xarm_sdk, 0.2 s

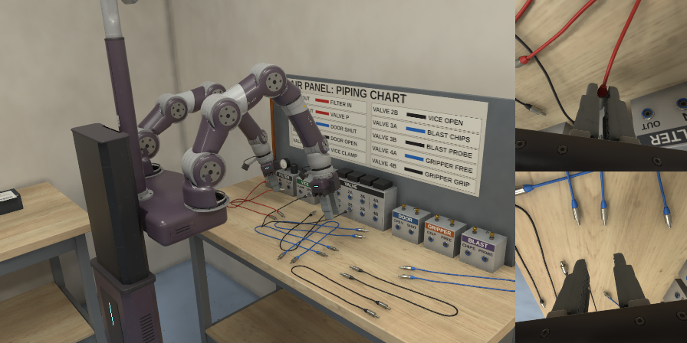R 433 -332 144, 6 -24 -97, 98 20 1, 32. L 580 101 71, 21 -20 -96, 68 73 0, 12. Base. Camera -624 -1283 802, 59 73 -34, 76 -64 -6
right.set_servo_cartesian([433.3, -332.4, 143.5, 179.7, 14.3, 101.6])
right.set_gripper_position(287)
left.set_servo_cartesian([580.5, 100.7, 71.4, -179.7, 16.7, 137.2])
left.set_gripper_position(104)
base.move(0.0, 0.0, 0.0)

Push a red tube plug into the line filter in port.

right.set_servo_cartesian([433.5, -332.4, 143.5, 179.7, 14.3, 101.6])
left.set_servo_cartesian([590.0, 137.9, 93.5, -180.1, 16.0, 152.1])
left.set_gripper_position(3)
base.move(0.1, 0.0, 0.0)
